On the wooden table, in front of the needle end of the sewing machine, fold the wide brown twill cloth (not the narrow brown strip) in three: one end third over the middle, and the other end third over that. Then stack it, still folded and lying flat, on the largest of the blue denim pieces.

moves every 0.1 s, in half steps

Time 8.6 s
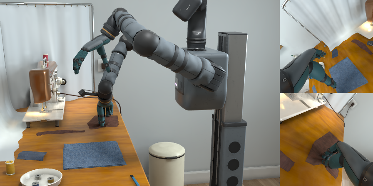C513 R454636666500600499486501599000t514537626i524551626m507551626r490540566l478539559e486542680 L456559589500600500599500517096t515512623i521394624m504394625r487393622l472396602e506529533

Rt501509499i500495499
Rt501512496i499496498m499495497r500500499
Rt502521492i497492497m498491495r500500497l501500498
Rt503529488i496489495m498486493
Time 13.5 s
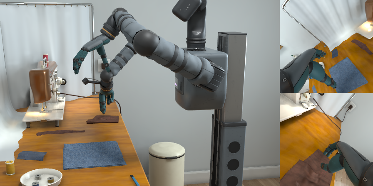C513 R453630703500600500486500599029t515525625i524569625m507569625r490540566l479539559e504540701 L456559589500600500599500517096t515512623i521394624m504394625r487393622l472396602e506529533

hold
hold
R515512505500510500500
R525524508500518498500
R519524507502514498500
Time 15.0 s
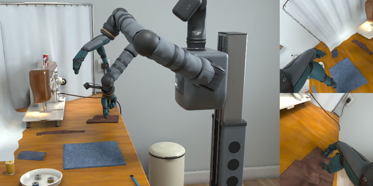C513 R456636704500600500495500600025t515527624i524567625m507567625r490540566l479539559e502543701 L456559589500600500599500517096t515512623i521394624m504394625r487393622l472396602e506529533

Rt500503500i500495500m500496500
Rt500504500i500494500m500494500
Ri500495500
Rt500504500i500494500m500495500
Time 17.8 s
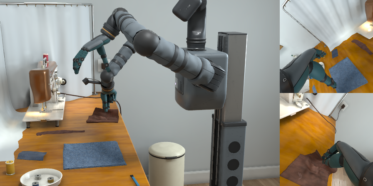C513 R456627698500600507495493600000t514538626i524548625m504549626r490542557l478542551e500538697 L456559589500600500599500517096t515512623i521394624m504394625r487393622l472396602e506529533

R504496450510500500500
R504508452510500502500
R505518456508502501500
R504522462506500499500r500501500
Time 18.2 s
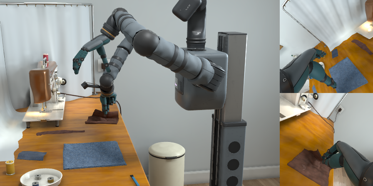C513 R457629688500599515495485599000t514538626i524548625m504549626r490543556l478542551e492538688 L456559589500600500599500517096t515512623i521394624m504394625r487393622l472396602e506529533

R503524470504500499500
R504522478504500501500
R504512488
hold
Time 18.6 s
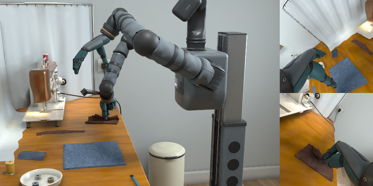C513 R457633683500598518495482598000t514538626i524548625m504549626r490543556l478542551e488541683 L456559589500600500599500517096t515512623i521394624m504394625r487393622l472396602e506529533

hold
hold
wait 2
R500498500
hold
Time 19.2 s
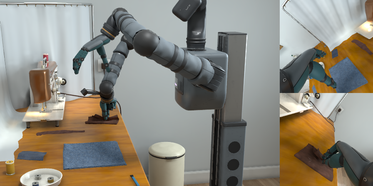C513 R457633683500598518495483598000t514538626i524548625m504549626r490543556l478542551e488541683 L456559589500600500599500517096t515512623i521394624m504394625r487393622l472396602e506529533

hold
R502498498
R501494492t503523491i498492497m501492495r500499501l500500501
R500492486500500502500t502506496i500505500m501505498r500498503l501498503e498506500
R501492482t501489499i501518501m502518500r500499505l501497505e498510502
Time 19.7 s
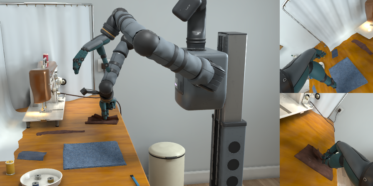C513 R456632682500598517495483598000t514539625i525549625m506550626r490542557l478541552e488541683 L456559589500600500599500517096t515512623i521394624m504394625r487393622l472396602e506529533

R503494482t501483499i499522500m501522500r500498508l500498504e496510499
R504494478t501481500i500520499m501519500l500499503e495506495
R504494474498500500500t500490500i499510500m500508500l500500502e493504491
R503494468494500501500t500497500i500503500r500500502e494498487
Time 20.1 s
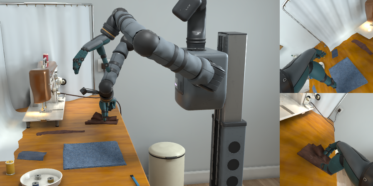C513 R457631678499599517495483599035t515522624i524571625m507572625r490540565l478539556e487542682 L456559589500600500599500517096t515512623i521394624m504394625r487393622l472396602e506529533

R503494468492496501500l501500502
R502488476494474497500
R500484490497452495500l500500502
R499480504496444497500
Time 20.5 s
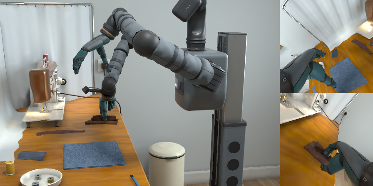C513 R457629673499599513482487598035t515522624i524572625m506572625r490540566l479539558e489539683 L456559589500600500599500517096t515512623i521394624m504394625r487393622l472396602e506529533

R498476512494442497500l500500501
R497478520497442495500
R496484524497442495500
R498490526496442497500
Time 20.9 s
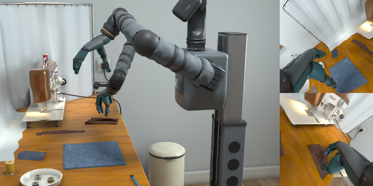C513 R456625676497600508441492580035t515522624i524571625m506572625r490540566l479539559e501535696 L456559589500600500599500517096t515512623i521394624m504394625r487393622l472396602e506529533

R499494528496442497500
R499496528497442495500e579518558
R499498528498442498500e574508543
R500502526498442498500e555492521
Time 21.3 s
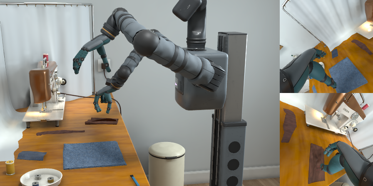C513 R455624682498600504412496547035t515522624i524571625m506572625r490540566l479539559e518538709 L456559589500600500599500517096t515512623i521394624m504394625r487393622l472396602e506529533

R500506524497442495500e534476504
R501508520496442497500e513468492
R504508513496446497500
R503504505498466498500
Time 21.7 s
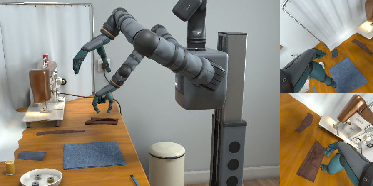C513 R454626687499600501400499505035t515522624i524571625m506572625r490540566l479539559e523532708 L456559589500600500599500517096t515512623i521394624m504394625r487393622l472396602e506529533

hold
hold
hold
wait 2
R505498497
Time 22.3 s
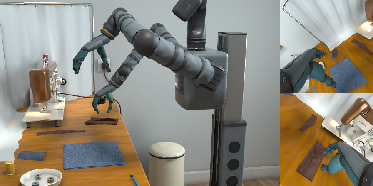C513 R454626687500600500400500495035t515522624i524571625m506572625r490540566l479539559e522531708 L456559589500600500599500517096t515512623i521394624m504394625r487393622l472396602e506529533

hold
hold
R502500498
hold
R503502496
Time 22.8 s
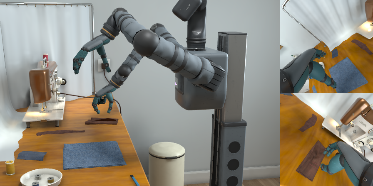C513 R454627687500600500400500495035t515522624i524571625m506572625r490540566l479539559e522531708 L456559589500600500599500517096t515512623i521394624m504394625r487393622l472396602e506529533

R500514486500506500500
R498528475500514502500
R498526473
R500518476500504500500
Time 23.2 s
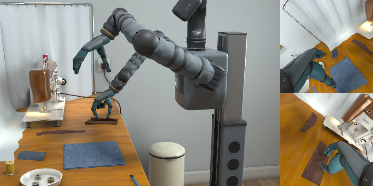C513 R454632682500600500400500502035t515522624i524571625m506572625r490540566l479539559e521540711 L456559589500600500599500517096t515512623i521394624m504394625r487393622l472396602e506529533

R502514478
R503512480
R503510484
R504512490
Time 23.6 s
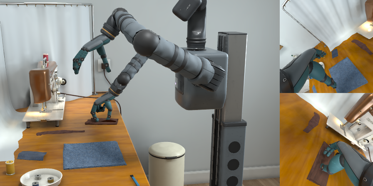C513 R454635679500600500400500502035t515522624i524571625m506572625r490540566l479539559e520545712 L456559589500600500599500517096t515512623i521394624m504394625r487393622l472396602e506529533

R503510496
R502506498
hold
R504502501
hold
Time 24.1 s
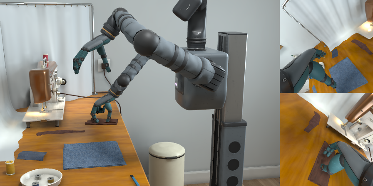C513 R453636679500600500400500502035t515522624i524571625m506571625r490540566l479539559e520547713 L456559589500600500599500517096t515512623i521394624m504394625r487393622l472396602e506529533

Rt500501500
Rt500503500i500498500m500498500
Rt500505500i500496500m500495500
R504504501i500496500
Rt500506500i500496500m500495500
Rt500506500i500496500m500495500
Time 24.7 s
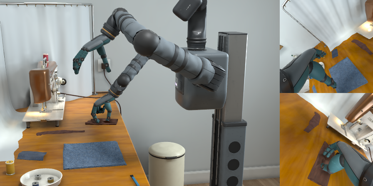C513 R453636678500600500400500502029t515524625i524567625m506567625r490540566l479539559e519547713 L456559589500600500599500517096t515512623i521394624m504394625r487393622l472396602e506529533

Rt500506500i500496500m500495500
Rt500507499i500495500m500495500
Rt500507499i500495500m500495500
Rt500507499i500495500m500495500
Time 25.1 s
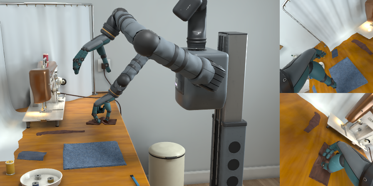C513 R453636678500600500400500502017t515529624i524561625m506561625r490540566l479539559e519547712 L456559589500600500599500517096t515512623i521394624m504394625r487393622l472396602e506529533

Ri500495500m500495500
R506504501500500500500t500505500i500495500m500495500
Rt500505500i500495500m500495500
Rt500505500i500495500m500495500
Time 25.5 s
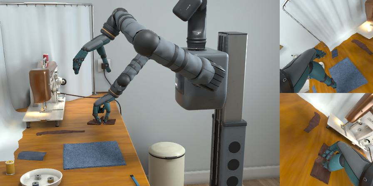C513 R453636678499600500400499502009t514533625i524556625m506556625r490540566l479539559e520548713 L456559589500600500599500517096t515512623i521394624m504394625r487393622l472396602e506529533

Rt501506500i500495500m500495500
R506506501t501507500i500495500m500495500
Rt501503499i500494499m500494499
Rt501505499i499496499m500498499
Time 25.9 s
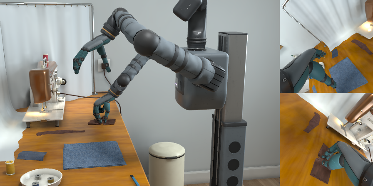C513 R453636678499600500400499502003t515534626i525550626m507553626r490540566l479539559e519547713 L456559589500600500599500517096t515512623i521394624m504394625r487393622l472396602e506529533

Rt501514496i498495498m499494497r500500499l500500499
Rt502523493i497492497m499491495r500500497l501500497
R506504501t503528490i497490496m499488494
R506504501r500500497
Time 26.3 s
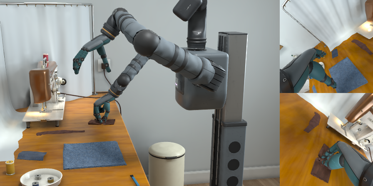C513 R453636678500600500400500502000t515537625i524550626m507552625r490540563l479539557e519547713 L456559589500600500599500517096t515512623i521394624m504394625r487393622l472396602e506529533

Ri496489495r500500497l501500497
hold
Rr500500497
Ri497488495r500500497l500500498
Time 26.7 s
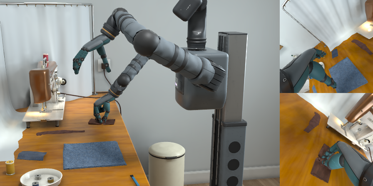C513 R453636678500600500400500502000t515537625i523551626m508551625r491540560l480539554e520547713 L456559589500600500599500517096t515512623i521394624m504394625r487393622l472396602e506529533

R502496500
R504488501r500501497l500501498
R508476501
R509460497l500501499
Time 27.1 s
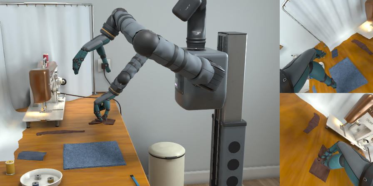C513 R454633679500600500400500502000t515537625i525550626m508551625r491541557l479540552e520545712 L455559589500600500599500517096t515512623i521394624m504394625r487393622l472396602e506529533

R505446493r499501499l500501499
R504442487
R503446482r499501499l500501500
R502466486r500501499l500501500
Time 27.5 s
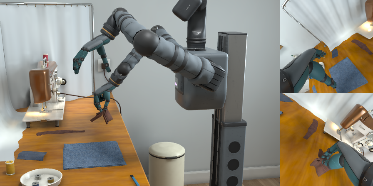C513 R454622676500600500400500502000t515537625i525550626m508551625r490542557l479541551e522534709 L456559589500600500599500517096t515512623i521394624m504394625r487393622l472396602e506529533

Rr500502499
hold
hold
hold
hold
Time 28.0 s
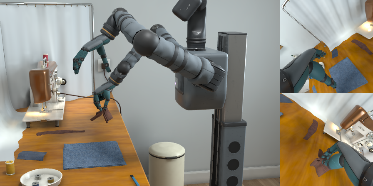C513 R454621676500600500400500502000t515537625i525550626m508551625r490543556l478542551e522532708 L456559589500600500599500517096t515512623i521394624m504394625r487393622l472396602e506529533

Re501512506
Re511530518
R502498500e516546523
Re518552523
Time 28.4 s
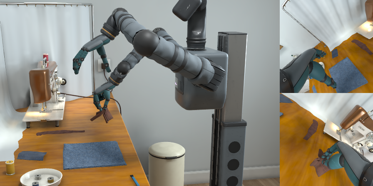C513 R454621676500600500400500502000t515537625i525550626m508551625r490543556l478542551e524538712 L456559589500600500599500517096t515512623i521394624m504394625r487393622l472396602e506529533

Re517554521
Re517552519
Re514550514
Re509546510
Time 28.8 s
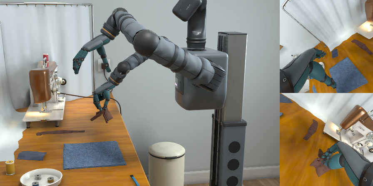C513 R454621676500600500400500502000t515537625i525550626m508551625r490543556l478542551e528548715 L456559589500600500599500517096t515512623i521394624m504394625r487393622l472396602e506529533

Re509540508
hold
Re502528502
hold
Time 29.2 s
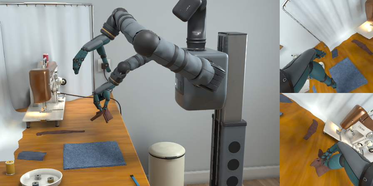C513 R454621676500600500400500502000t515537625i525550626m508551625r490543556l478542551e530554717 L456559589500600500599500517096t515512623i521394624m504394625r487393622l472396602e506529533

hold
Re500518502
hold
hold
